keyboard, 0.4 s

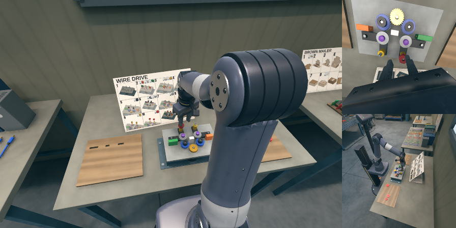R 64 521 456, 0 100 0, -82 0 -58, 36. Base. Head -10 46. Camera 677, 0 72 70, 100 0 0

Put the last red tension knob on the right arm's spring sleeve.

> d76 r10 s3 q29
